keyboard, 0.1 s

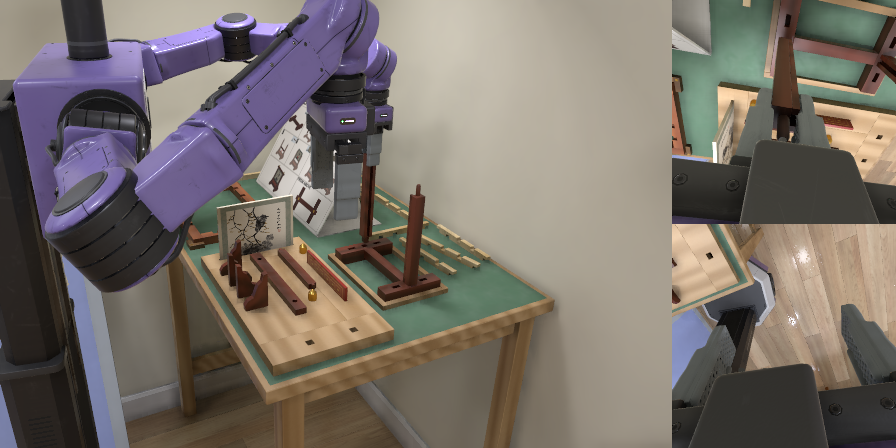R 4 291 709, 0 100 0, 29 0 -96, 94. L 85 430 1259, 0 100 0, 46 0 -89, 21. Base. Camera 653, 1 43 90, 100 -3 0

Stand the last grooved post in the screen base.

L> s1 x21
